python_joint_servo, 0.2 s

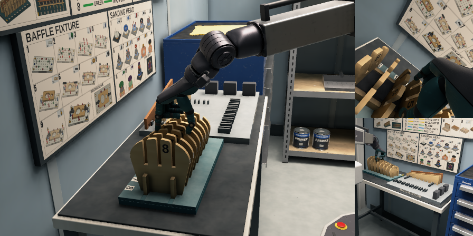R joints -28 82 232 -26 -53 46, 786 331 149, 0 0 -100, 99 -13 1, 41, tips 15 7 122, 15 88 122, 6 37 87, -9 31 78, -18 32 70. Torso joints 687. Base. Camera 625 1204 518, 16 -92 -36, -99 -15 -4
arm.servo_j([-0.487, 1.427, 0.232, -0.458, -0.927, 0.806])
arm.gripper.move(0.041)
arm.move_thumb(0.015, 0.007, 0.122)
arm.move_index(0.015, 0.088, 0.122)
arm.move_middle(0.006, 0.037, 0.087)
arm.move_ring(-0.009, 0.031, 0.078)
arm.move_little(-0.018, 0.032, 0.070)
torso.move(0.687)
base.move(0.000, 0.000, 0.000)

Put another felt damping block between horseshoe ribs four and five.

arm.servo_j([-0.471, 1.463, 0.222, -0.438, -0.952, 0.770])
arm.move_middle(0.006, 0.037, 0.088)
arm.move_little(-0.018, 0.033, 0.071)
